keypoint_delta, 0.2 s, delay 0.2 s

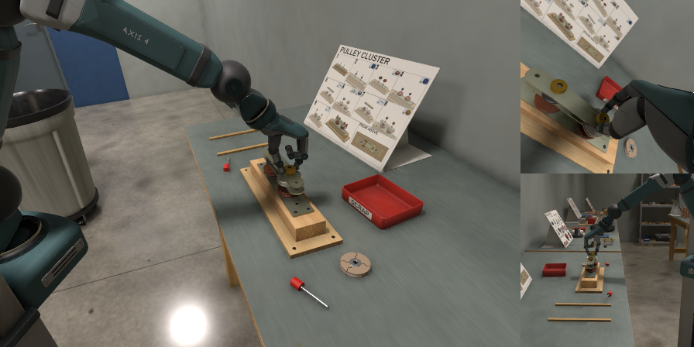R 40 375 652, 0 100 0, 97 0 26, 9, tips 11 30 125, 18 64 126, 7 45 69. Base. Camera 505, -3 51 86, 100 7 0

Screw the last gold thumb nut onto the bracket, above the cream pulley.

R500500500495500498504500500t506496499i496505499m500500499 B500500500
